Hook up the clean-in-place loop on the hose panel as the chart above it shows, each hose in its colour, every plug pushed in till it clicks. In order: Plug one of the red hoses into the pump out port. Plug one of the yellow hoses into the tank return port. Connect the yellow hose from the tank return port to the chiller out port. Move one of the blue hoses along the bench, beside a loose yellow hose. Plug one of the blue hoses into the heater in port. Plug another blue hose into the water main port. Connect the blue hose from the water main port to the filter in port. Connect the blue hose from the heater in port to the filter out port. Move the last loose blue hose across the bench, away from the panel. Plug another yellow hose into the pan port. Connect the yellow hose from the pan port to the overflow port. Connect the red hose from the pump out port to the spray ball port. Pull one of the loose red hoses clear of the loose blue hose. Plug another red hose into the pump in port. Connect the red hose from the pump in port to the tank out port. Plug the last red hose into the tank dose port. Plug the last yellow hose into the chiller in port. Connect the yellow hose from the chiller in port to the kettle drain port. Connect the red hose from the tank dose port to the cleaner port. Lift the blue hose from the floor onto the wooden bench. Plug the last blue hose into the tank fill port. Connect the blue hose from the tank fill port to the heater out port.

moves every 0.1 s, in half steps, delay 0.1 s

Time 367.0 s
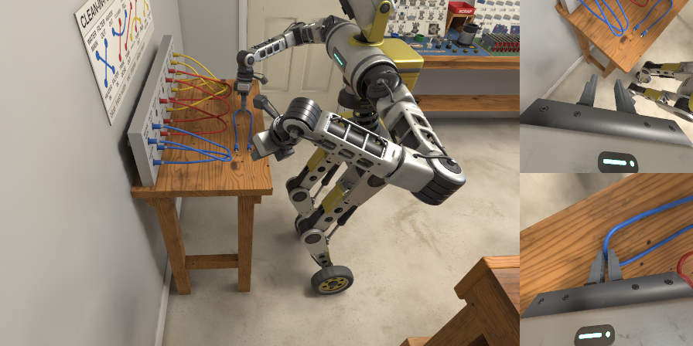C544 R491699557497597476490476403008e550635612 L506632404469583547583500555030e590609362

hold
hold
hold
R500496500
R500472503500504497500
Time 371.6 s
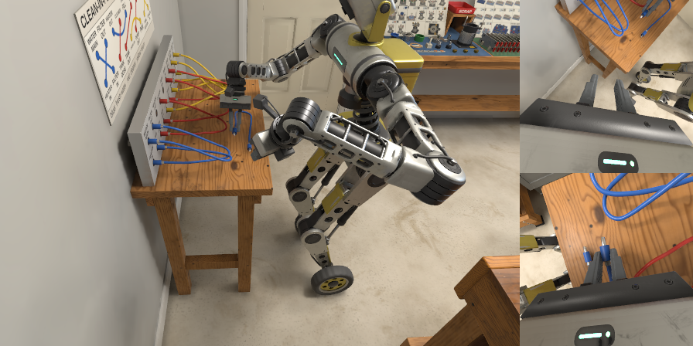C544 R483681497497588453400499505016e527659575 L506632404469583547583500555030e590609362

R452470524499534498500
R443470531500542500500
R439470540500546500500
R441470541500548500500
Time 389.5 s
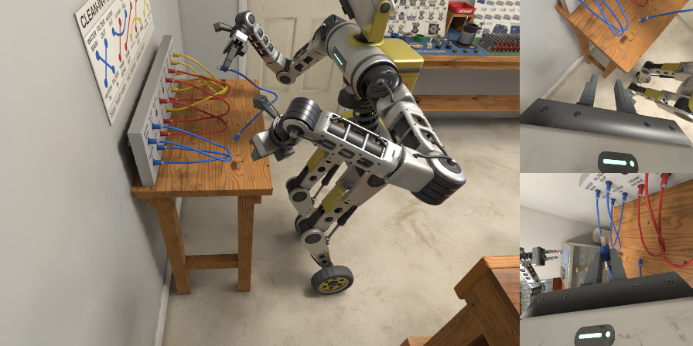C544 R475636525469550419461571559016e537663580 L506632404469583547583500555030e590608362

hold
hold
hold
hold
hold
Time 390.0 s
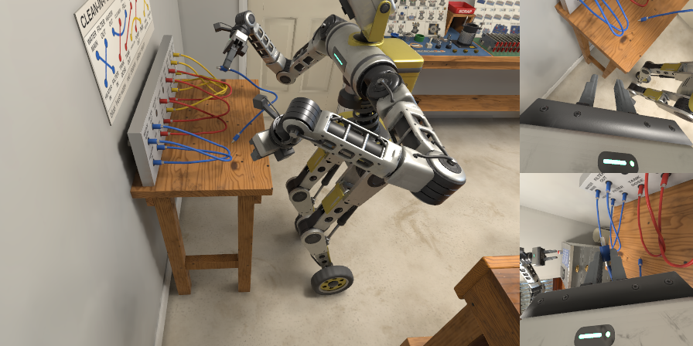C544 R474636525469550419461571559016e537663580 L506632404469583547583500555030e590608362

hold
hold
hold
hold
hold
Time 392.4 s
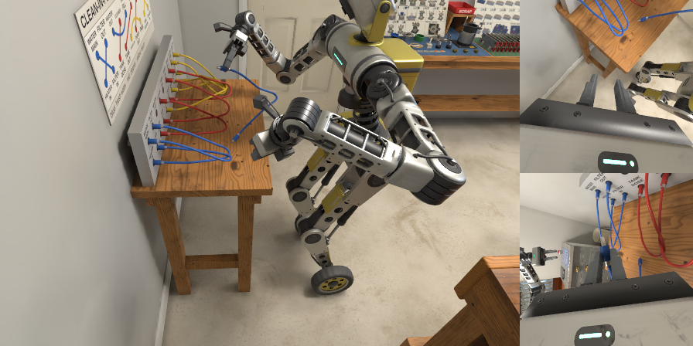C544 R474636525469550419461571559016e537663580 L506632404469583547583500555030e590608362

hold
hold
hold
hold
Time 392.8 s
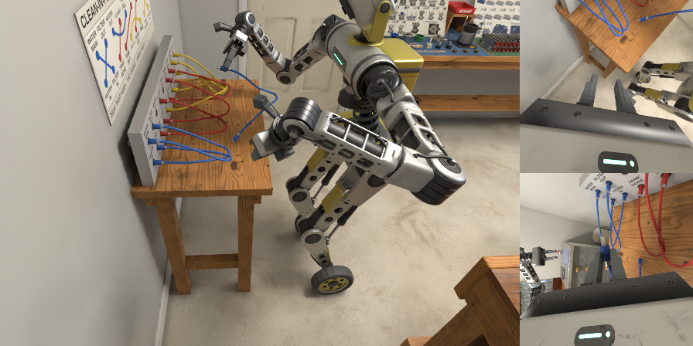C544 R474636525469550419461571559016e537663580 L506632404469583547583500555030e590608362

hold
hold
hold
hold
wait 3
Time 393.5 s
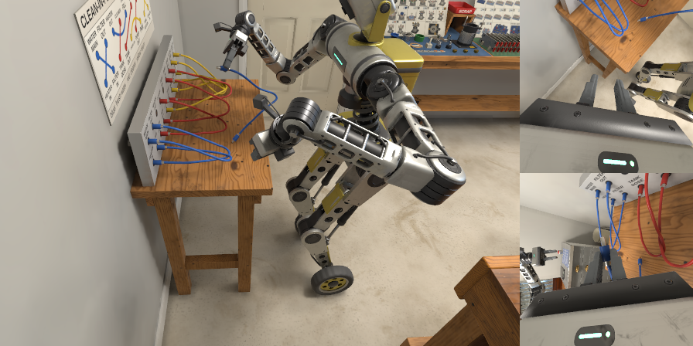C544 R475636525469550419461571559016e537663580 L506632404469583547583500555030e590608362

hold
hold
hold
hold
hold
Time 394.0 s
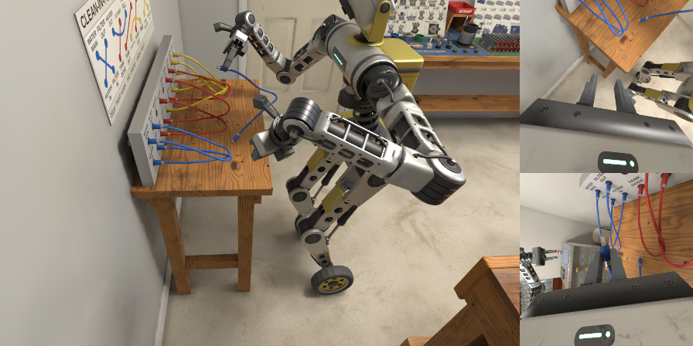C544 R475636525469550419461571559016e537663580 L506632404469583547583500555030e590608362

hold
hold
hold
hold
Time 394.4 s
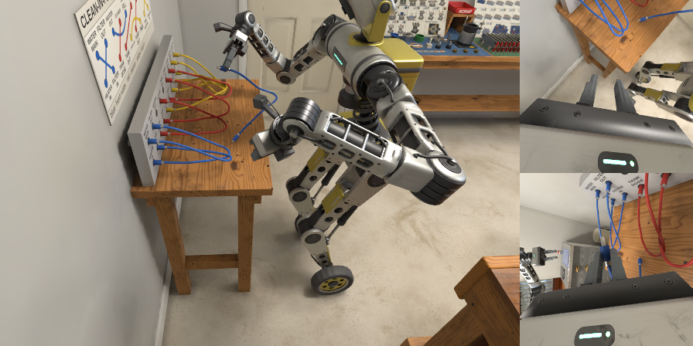C544 R475636525469550419461571559016e537663580 L506632404469583547583500555030e590608362

hold
hold
hold
hold
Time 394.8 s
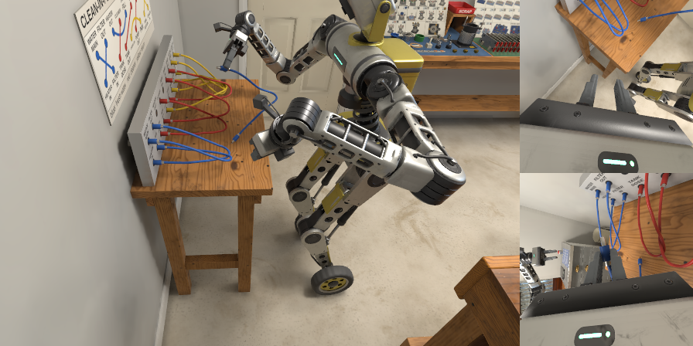C544 R474636525469550419461571559016e537663580 L506632404469583547583500555030e590608362

hold
hold
hold
hold
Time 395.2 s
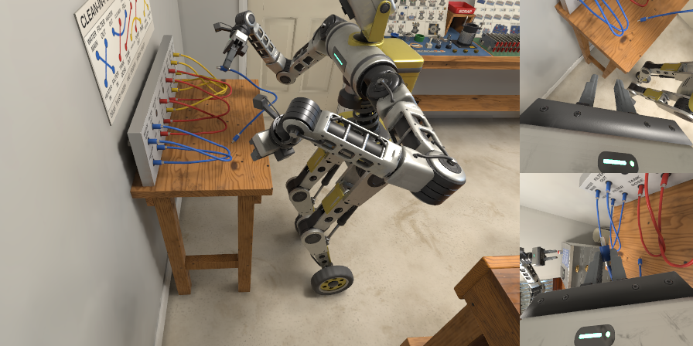C544 R475636525469550419461571559016e537663580 L506632404469583547583500555030e590608362

hold
hold
hold
hold
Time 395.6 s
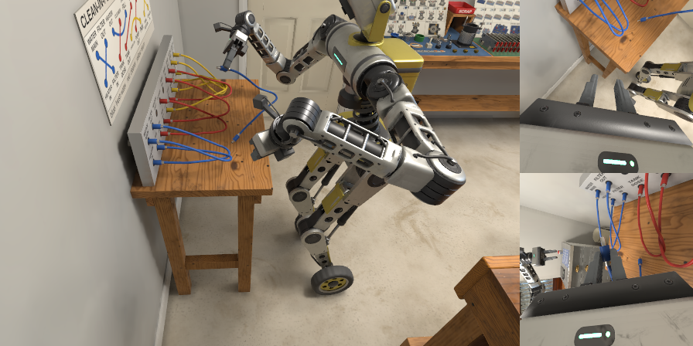C544 R474636525469550419461571559016e537663580 L506632404469583547583500555030e590608362

hold
hold
hold
hold
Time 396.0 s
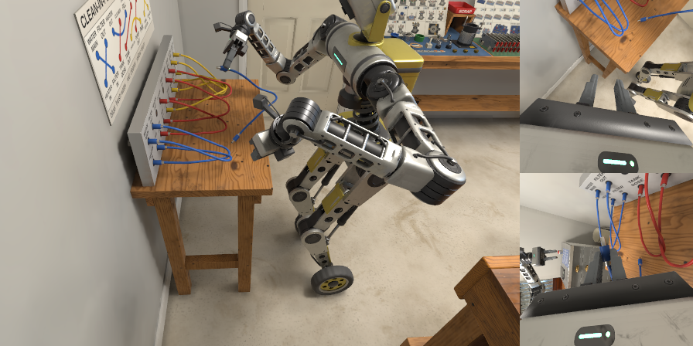C544 R475636525469550419461571559016e537663580 L506632404469583547583500555030e590608362

hold
hold
hold
hold
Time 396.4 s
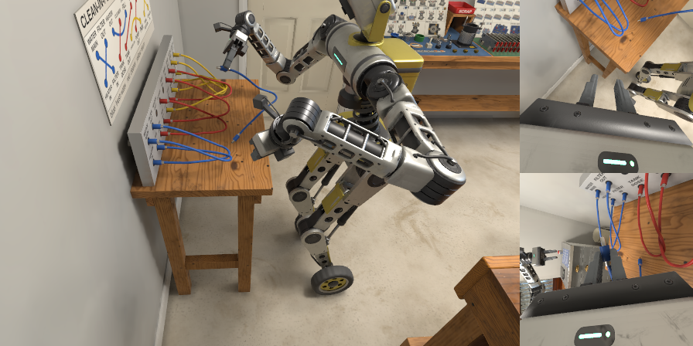C544 R474636525469550419461571559016e537663580 L506632404469583547583500555030e590608362

hold
hold
hold
hold
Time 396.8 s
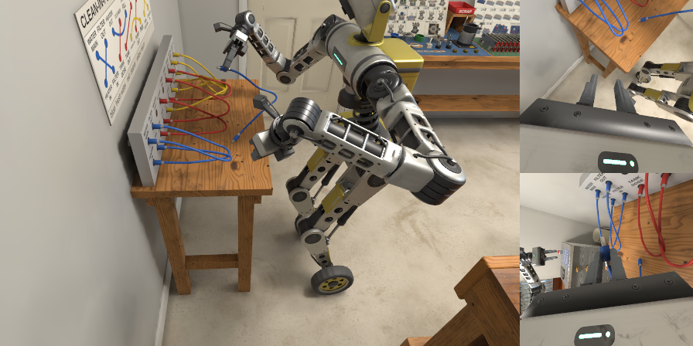C544 R475636525469550419461571559016e537663580 L506632404469583547583500555030e590608362

hold
hold
hold
hold
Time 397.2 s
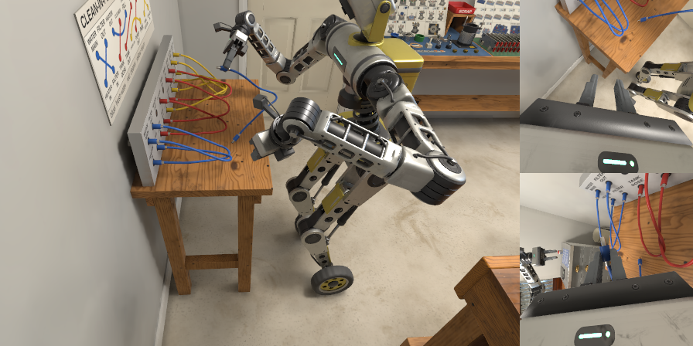C544 R474636525469550419461571559016e537663580 L506632404469583547583500555030e590608362

hold
hold
hold
hold
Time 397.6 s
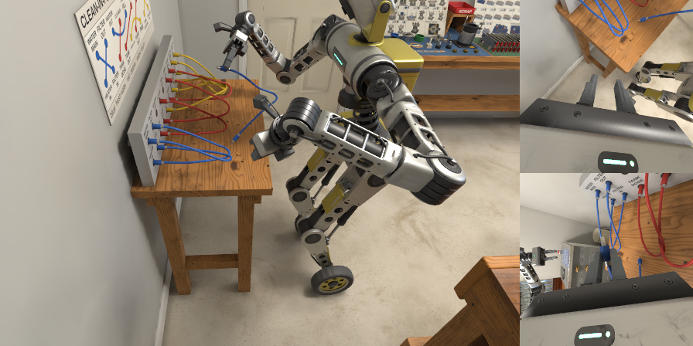C544 R474636525469550419461571559016e537663580 L506632404469583547583500555030e590608362

hold
hold
hold
hold
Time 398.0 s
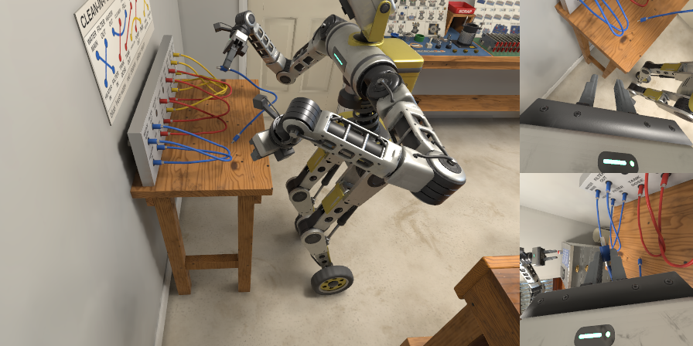C544 R474636525469550419461571559016e537663580 L506632404469583547583500555030e590608362

hold
hold
hold
hold
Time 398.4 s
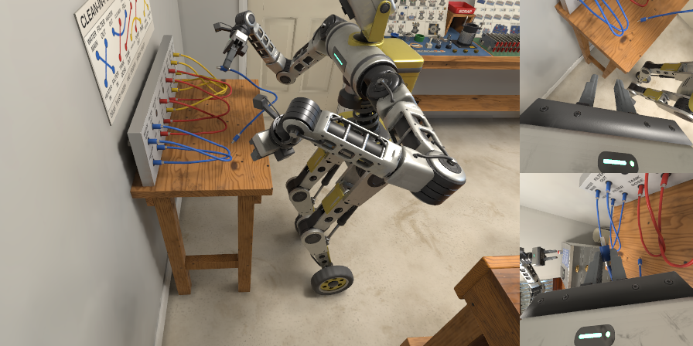C544 R474636525469550419461571559016e537663580 L506632404469583547583500555030e590608362

hold
hold
hold
hold
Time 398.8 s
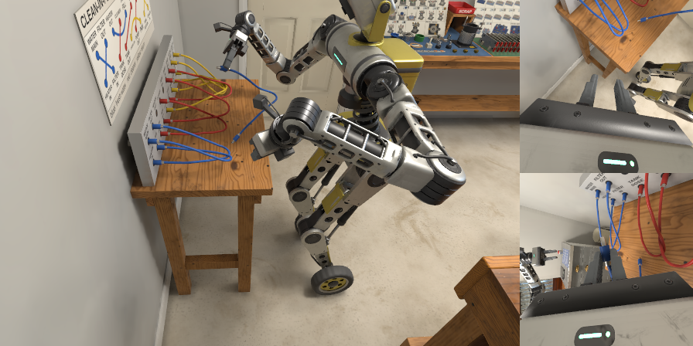C544 R475636525469550419461571559016e537663580 L506632404469583547583500555030e590608362

hold
L495514522497488497500
L490528547496474493500
L485534564494466489500
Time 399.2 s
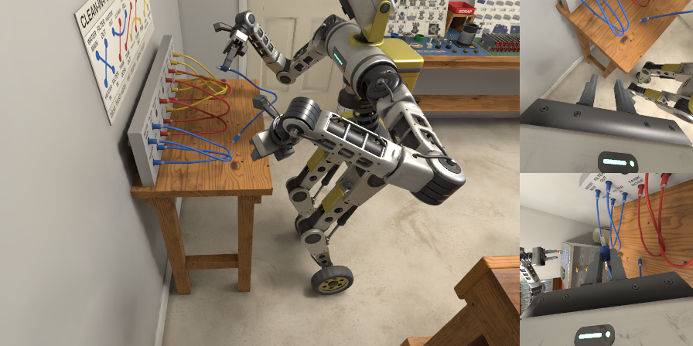C544 R475636525469550419461571559016e537663580 L505634407467584544580499560030e588610362

L483536571494462489500
L484538575495462488500
L487540578497462487500
L485538577497460487500
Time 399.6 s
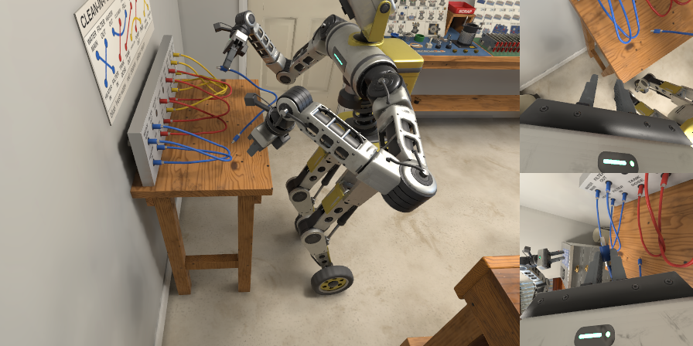C544 R475636525469550419461571559016e537663580 L502642423465588531560496580030e573620365

L481534575497460487500
L486536574500460487500
L490542573500460487500
L490542573501462486500
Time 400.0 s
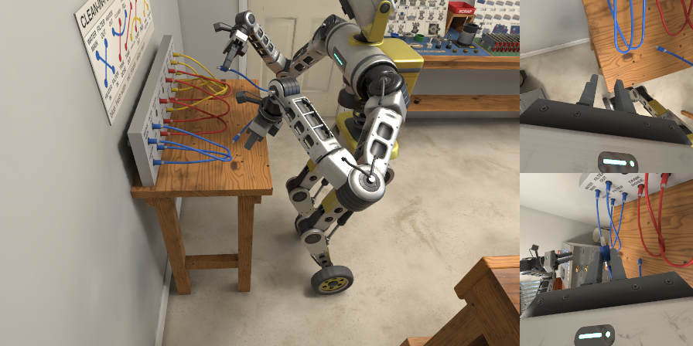C544 R474636525469550419461571559016e537663580 L499650439466592519534493594030e553629375

L484538572503462487500
L484536572503462487500
L490536573504462486500e439520568
L490538576505462488500e446504560
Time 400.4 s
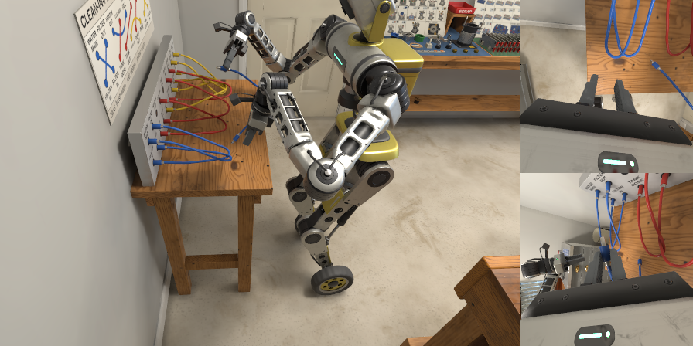C544 R474636525469550419461571559016e537663580 L496659455471595511505490599030e538635390

L488542577505462488500e451506566
L485540577507462489500
L486536574508462491500
L484536572510462490500
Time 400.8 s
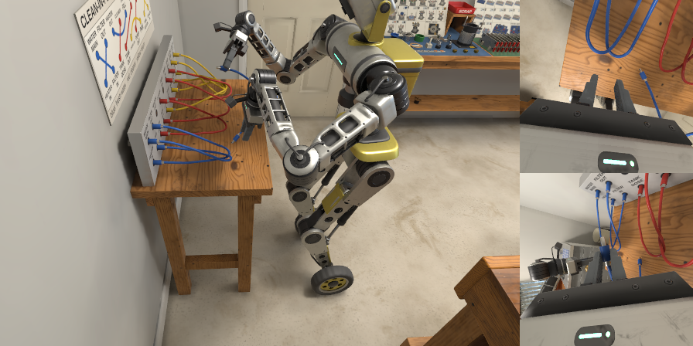C544 R474636525469550419461571559016e537663580 L493667472477597508476487596030e529638405

L484538575510464490500
L484540575509464492500
L484540575511464494500
L484538575512464493500
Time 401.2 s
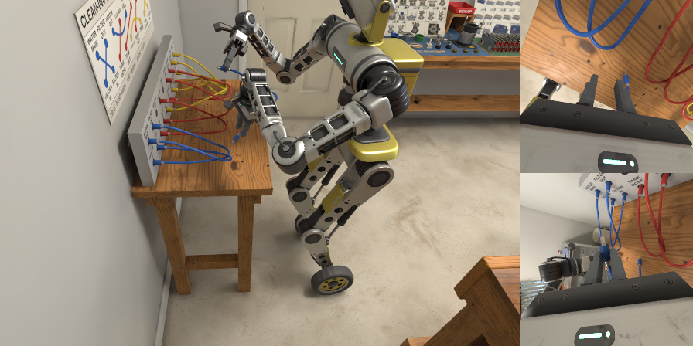C544 R474636525469550419461571559016e537663580 L490676488482598508449484585030e526644421

L484538575512464493500
L488542561510470497500e502514553
L496542545507480499500
L498528523504490499500
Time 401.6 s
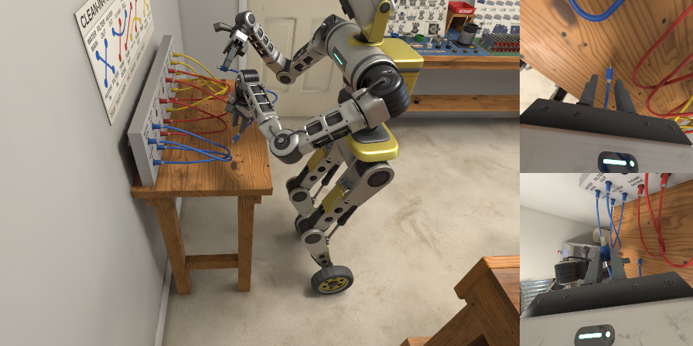C544 R474636526469550419461571559016e537663580 L487685502484598511430481569030e526647433

hold
hold
hold
hold
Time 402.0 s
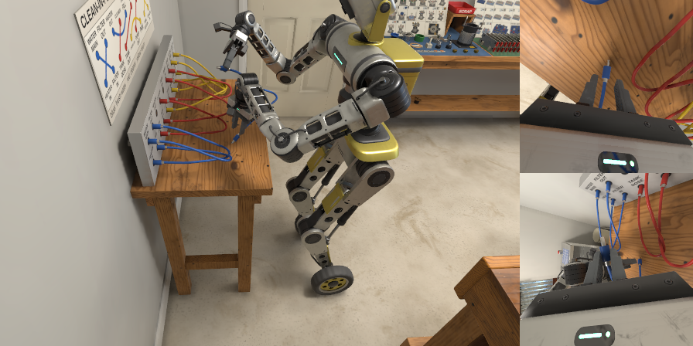C544 R474636525469550419461571559016e537663580 L487687504484598512428480566030e527648434

hold
L496526508503496500503
L494550515504494499500
L496556514503496497500
